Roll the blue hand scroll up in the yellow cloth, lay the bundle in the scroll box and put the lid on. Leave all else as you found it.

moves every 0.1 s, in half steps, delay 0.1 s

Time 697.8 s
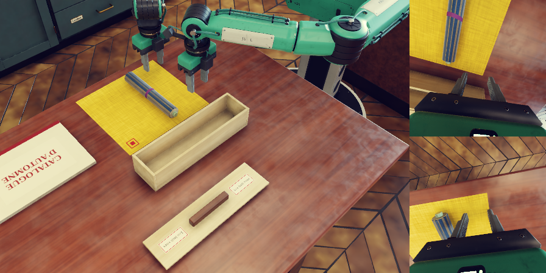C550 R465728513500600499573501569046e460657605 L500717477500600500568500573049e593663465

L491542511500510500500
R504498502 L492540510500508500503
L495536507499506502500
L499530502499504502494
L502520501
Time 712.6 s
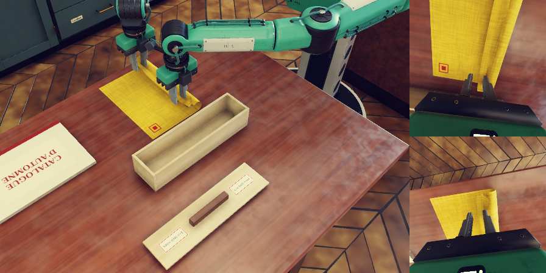C550 R455720504500600500573500569024e461654596 L488721469500600500573500568024e581666479

R505488504 L506488502
R505486504 L506488502
R505486504 L507488503
R506488502 L507488503e500490500
R504488502 L506488502
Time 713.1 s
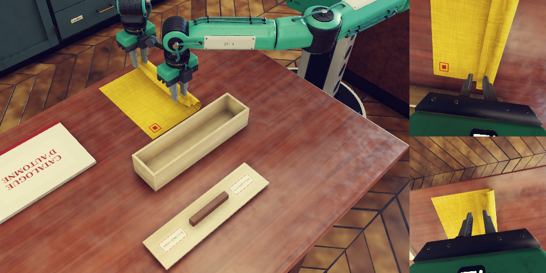C550 R456717504500600500573500569024e461654597 L488718469500600500573500568024e582664478

R504490502 L505488504
hold
hold
hold
R504498502499500502496 L504498502500500500497
R508498506 L508498506
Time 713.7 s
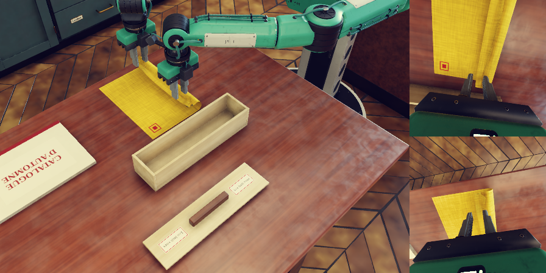C550 R456717504500600499573500569024e461653598 L488717469500600500573500568021e582663478

R513496512500500500493 L515498511500500500496
R521498517 L523498518
R527500524500500500496 L529500523500500500497
R528502527 L531502526
R527502524500500500497 L529502525502500501496
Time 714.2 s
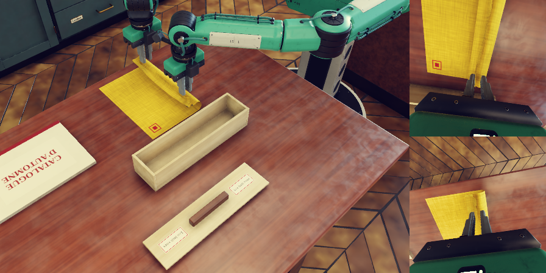C550 R462717510500600499573501569013e461654603 L494717474500600500573500568014e587664471

R523504518 L524502521
R518504514e500496506 L517504516500500500500
R513506510 L513506510
R508506506 L508508506
R505510504 L507510503
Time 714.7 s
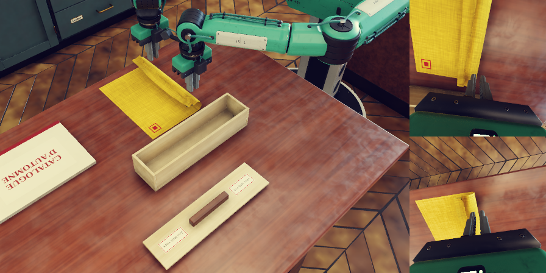C550 R466720513500600499573501569010e460654606 L498720478500600500573500568010e591665467

R504510502 L506510502
R506510502 L506512502
R506510502 L504510502
R503508503 L504506502
R502504501 L503504503
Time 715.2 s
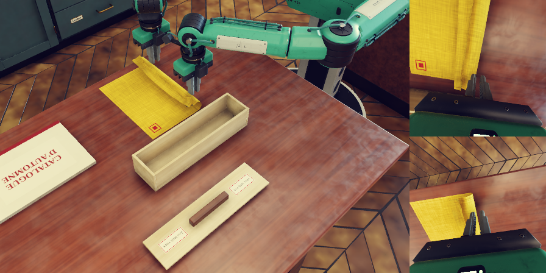C550 R466723514500600499573500569010e460655606 L499723479500600500573500568010e591667467

R501500498 L502502501
R499498497 L499498497
R495496496 L496496494
R494496493 L494496493
R493494491 L494496493
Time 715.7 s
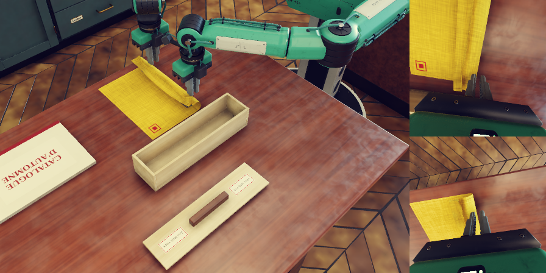C550 R465723512500600499573500569010e460655605 L497723477500600500573500568010e590667468

R493494491 L492494492
R493496491 L491496490
R492496492 L493496491
R490496492 L493498491499500502500
R491498490499500502500 L491498490
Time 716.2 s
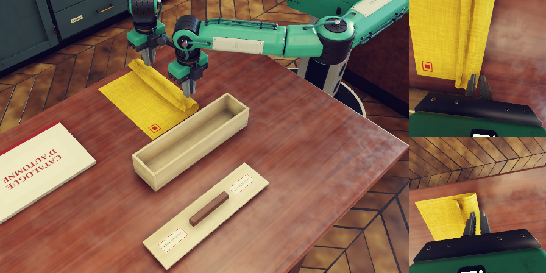C550 R462722510500600499573500569010e460655603 L495722475500600500573500568010e588667470

R493498491498500504500 L491498490497500503500
R493498491497500503500 L492500492
R491496490497500503500 L493498491497500503500
R491496490497500503500 L493498491497500503500
R491498490497500503500 L493498491497500503500
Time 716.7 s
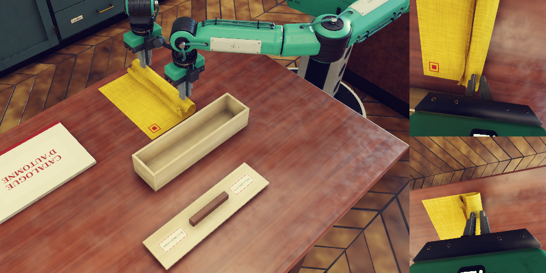C550 R459722507498600497573504569010e460655601 L492722472498600497573503568010e586666472

R491498490497500503500 L493498491498500506500
R492498492498500504500 L493500491
R494498493498500504500 L494500493497500503500
R496500494 L495500496
R499500497497500501500 L497500497
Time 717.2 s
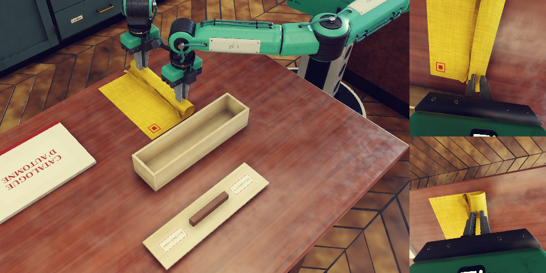C550 R457722505495600495572507569010e461655600 L489722470495600495573507568010e585666473

hold
hold
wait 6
R501498498 L503500499499500502500
R499498497499500502500 L501500498
R496498494498500504500 L498500495499500502500
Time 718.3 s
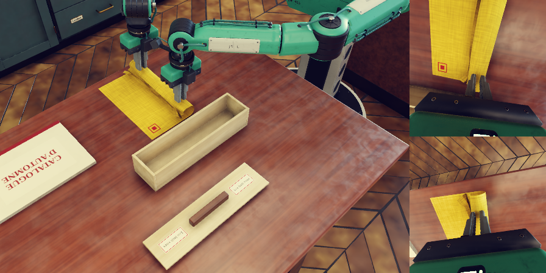C550 R456722504494600494572508568010e461655600 L488722469494600495573508568010e585666473

R494498493 L496500494497500503500
R494498493497502503500 L494500493
R492498492496502505500 L495498491497500503500
R490496492497500503500 L493498491496500505500
R493494491497498503500 L493498491
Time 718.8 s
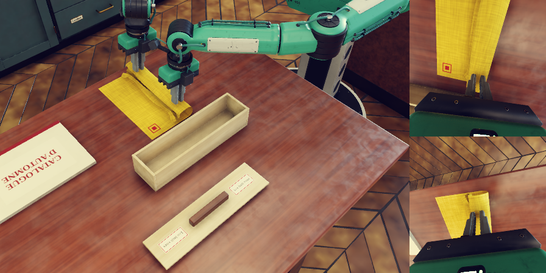C550 R453722502492599492573512568010e461655599 L486722467491599492573512568010e584666474

R493496491496500505500 L492498492497500503500
R493498491496500505500 L492498492496500505500
R493498491497500503500 L492498492496500505500
R492496492497500503500 L493498491496500505500
R490496492496500505500 L493498491
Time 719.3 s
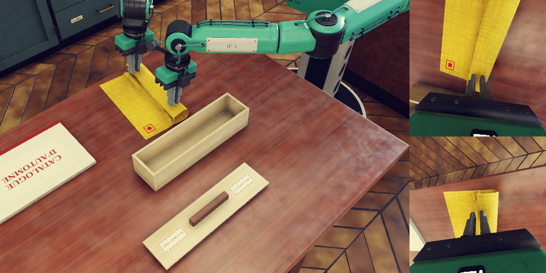C550 R451721499488599488572516567010e461656598 L483722465488599489572516567010e583666476

R490498492496500505500 L493500491497500503500
R493498491496500505500 L492500492496500505500
R493498491 L495502491496498505500
R495500491498500504500 L495504491496498505500
R496500494497500503500e501496492 L495504491
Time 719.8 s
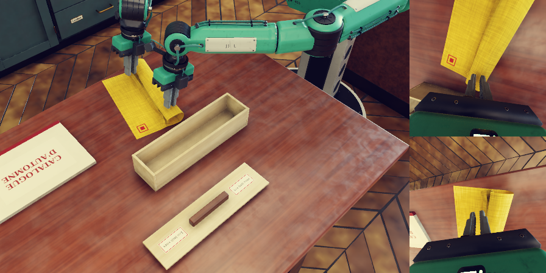C550 R448722497485598485571521567010e461656597 L480722462485598485571521567010e582666477

R495500496497500503500 L496504494498500504500e494498508
R497498497e500500494 L499504497
R502498501e500502494 L502500501500500500500
L502496501
hold
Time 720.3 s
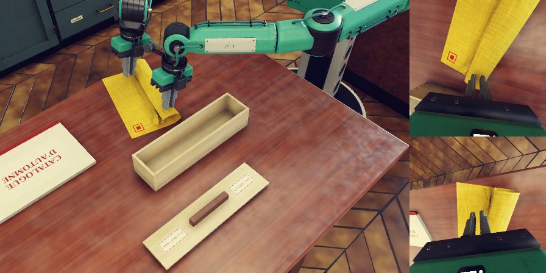C550 R447722496484597484571523567010e461655597 L480721461484598485571522567010e582666477

hold
hold
R504496502 L504496502
R504494502501500498500 L503494503
R504490502 L506490502
R504488502503502499500 L507486503503500499500
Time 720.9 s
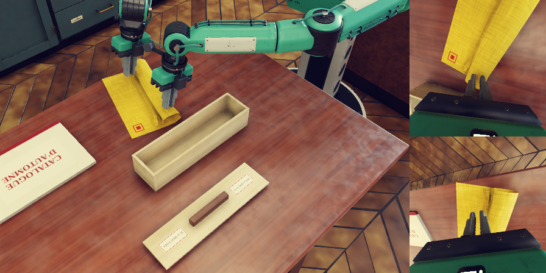C550 R448721496485598484571522567010e461654598 L480720462484598485571522567010e582665477

R506486502 L510482502
R506484502501502498503 L512480503501500498500
R507484505502502496500 L513478501501500498500
R508486506503502497487 L514476502
R509488504503504497500 L522472498503500499500
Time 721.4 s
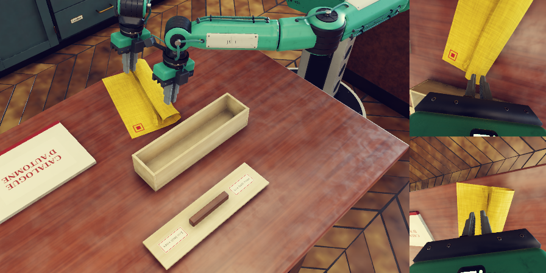C550 R448718497486598486573519566011e461653597 L482716462486598487571520567010e584663475

R513490501503504497500 L529470497503500497500
R518490499504506495500 L538470492503500497500
R525490497505508493500 L542470492503500497500
R534492490505510493500 L547472487503500497500
R543494485505512493500 L547472487503500497500e530482469
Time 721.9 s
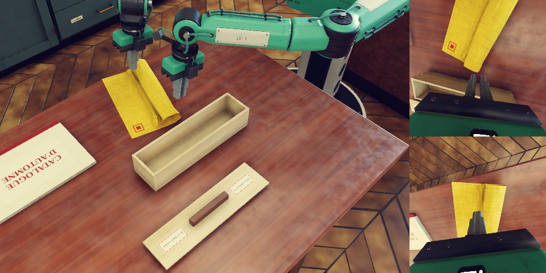C550 R453716497490599491577513562000e461652594 L491708460488599489572516568010e592659465

R544496482505512493500 L547476487503500497500e527486472
R544496482506510492500 L546482489503500497500e526494474
R542500483505510493500 L545488486504500495500
R540502482504512495500 L545484484
R540510482504512495500 L545488486503500497500
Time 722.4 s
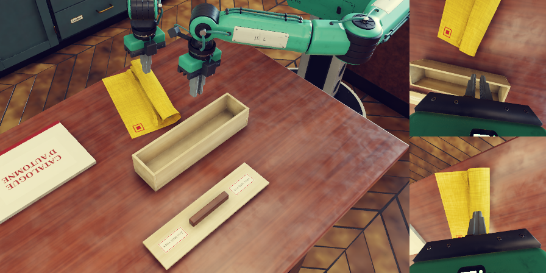C550 R465716491497600497585504552000e463651586 L504703456491599492572512568010e602657457

R538510481504510495500 L543490485
R530510484503508497500 L538494486502500496500
R526510489502508496500 L531494487
R518506492 L523496492
R511502494501502498500 L515498495503500499500
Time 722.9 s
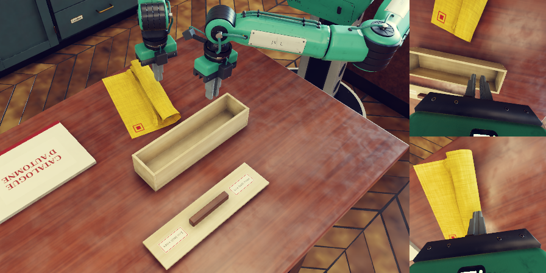C550 R473719487500600500589500546000e464652580 L513702452493600493573510568010e610657452

R508500497 L509498499
L504498500500500500500
hold
hold
R502502501
R502506501
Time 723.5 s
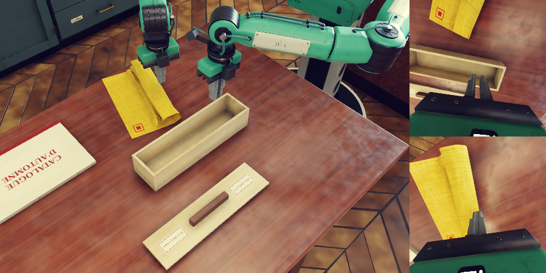C550 R474720487501600500589499545000e465653579 L514702452493600494573509568010e610657451

R502510501
R500510500
R500508500
R502506501
R500504500
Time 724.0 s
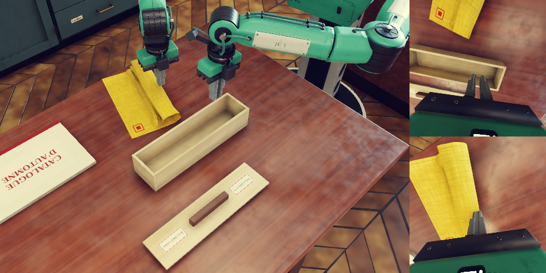C550 R473723487501600500589499545000e465654579 L514702452493600494573509568010e610657451

R499500497
R497498497
R494498498
R493498497
R493498495
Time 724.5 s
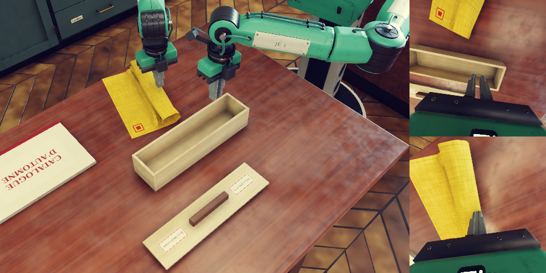C550 R472723486501600500589499545000e465655578 L514702452493600494573509568010e610657451

R491498496
R491498496
R491498496
R492498494
R492498494
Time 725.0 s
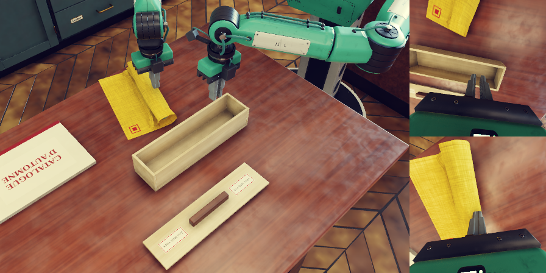C550 R469723485501600500589499545000e465655577 L514702452493600494573509568010e610657451

R492498494
R492498494
R493498495
R493498495
R491498496
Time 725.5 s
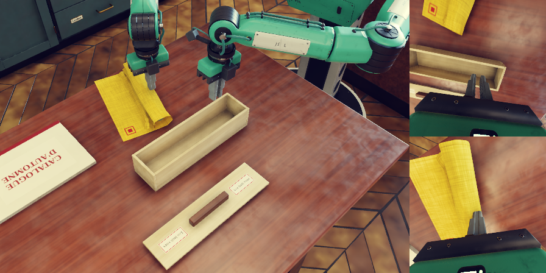C550 R466723483501600500589499545000e466655575 L514702452493600494573509568010e610657451

R494498498
R498498499
hold
R500498500
hold
hold
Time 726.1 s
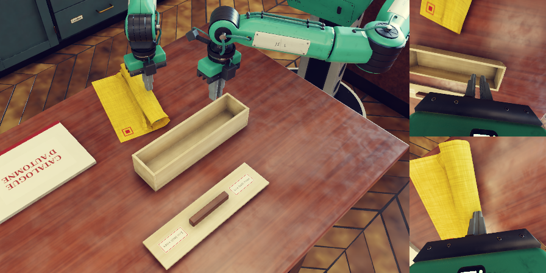C550 R464723482501600500589499545000e466655575 L514702452493600494573509568010e610657451

R502494501499500502514
R502490501498500506511
R502484501497500507500
R503482503496500509511
R503482503493500512500
R502486501492500514525
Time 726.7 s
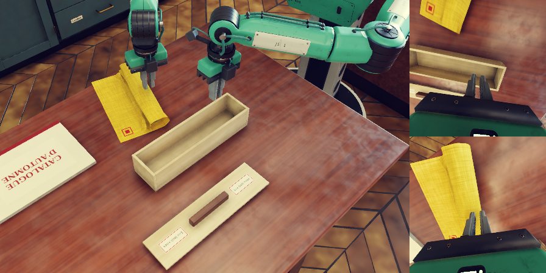C550 R464720483494600497589506545022e465653578 L514702452493600494573509568010e610657451

R501492498493500517500
R501498498490500520515
R498498499489500521500
R498498499489500521515
R499498497489500521500
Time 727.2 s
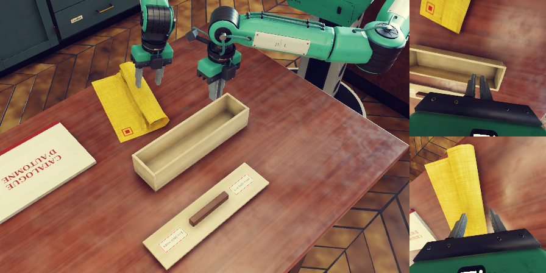C550 R463719482477597488586526544063e464651581 L514702452493600494573509568010e610657451

R499500497489500521500e502492501
R498504499491500518500 Le497498503
R496508498495500513500
R494512498496500509500
R495518496496500509500
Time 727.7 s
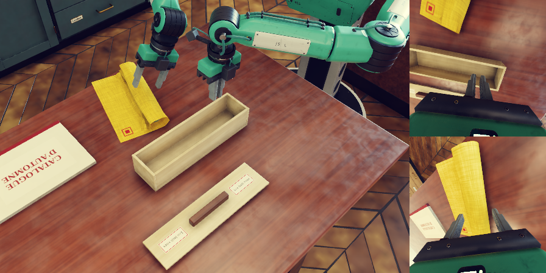C550 R462721481462590480580543541067e464651581 L514701452493600494573509568010e610656451

R493518495496500509500
R493516497497500507500
R494512498496500505500
R498508499498500504495
R500504500499500502500
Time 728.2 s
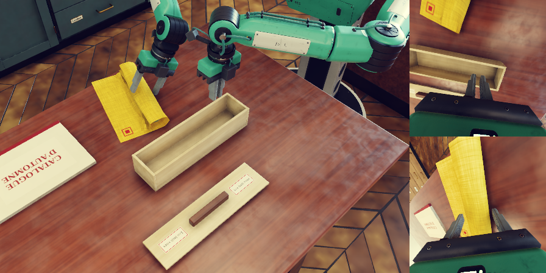C550 R460726480456587477577549539066e464653580 L514702452493600494573509568010e610656451

R501502498500500500495
R500500500500500500500
R501500498500500500495
R498500499
R500500500499500502495
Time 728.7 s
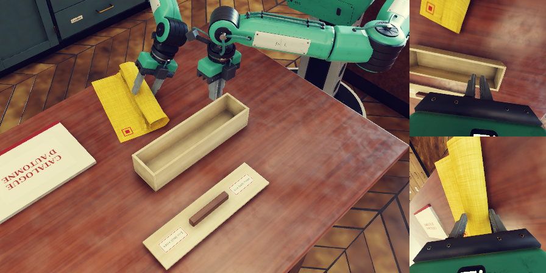C550 R459727480456587478578549540052e464653580 L514702452493600494573509568010e610656451

R500502500
R503502499500500500496
hold
R503498499500500500496
R501500498
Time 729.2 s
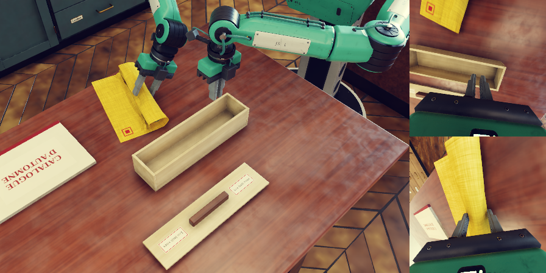C550 R459728480456587478577550539040e464654580 L514702452493600494573509568010e610656451

hold
R502498501
R502498501500500500495
hold
hold
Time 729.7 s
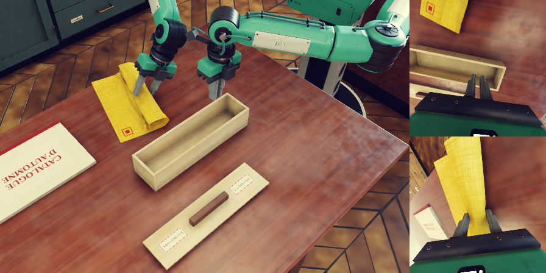C550 R459728480456587478578549539040e464654580 L514702452493600494573509568010e610656451

hold
R504498502500498500500
R506496502502498496500
R507494503503498493500
R508494506505498489500
R512492507507496488500
R514492508508496486500
